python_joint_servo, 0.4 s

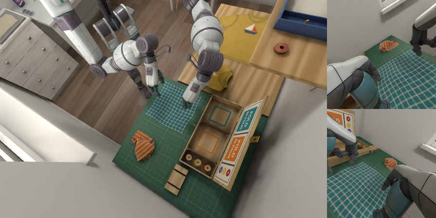R joints 29 9 -33 120 -24 -114 78, 577 -87 888, 13 9 -99, 57 -82 0, 40, tips 21 17 153, 21 99 155, 9 54 93. L joints 64 22 -50 80 70 -70 -31, 749 -19 886, -5 -2 -100, -33 95 0, 40, tips 21 -17 153, 21 -100 155, 8 -55 93. Torso joints 525. Base. Camera 990 -231 1666, -36 9 -93, 63 76 -17
right.servo_j([0.504, 0.163, -0.578, 2.102, -0.423, -1.990, 1.369])
right.gripper.move(0.040)
right.move_thumb(0.021, 0.017, 0.153)
right.move_index(0.021, 0.099, 0.155)
right.move_middle(0.009, 0.054, 0.093)
left.servo_j([1.124, 0.385, -0.873, 1.403, 1.218, -1.219, -0.549])
left.gripper.move(0.040)
left.move_thumb(0.021, -0.017, 0.153)
left.move_index(0.021, -0.100, 0.155)
left.move_middle(0.008, -0.055, 0.093)
torso.move(0.525)
base.move(0.000, 0.000, 0.000)

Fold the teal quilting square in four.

right.servo_j([0.502, 0.152, -0.582, 2.099, -0.429, -2.006, 1.371])
left.servo_j([1.133, 0.367, -0.878, 1.364, 1.215, -1.211, -0.576])
left.move_thumb(0.021, -0.016, 0.153)
left.move_index(0.021, -0.099, 0.155)
left.move_middle(0.008, -0.055, 0.092)
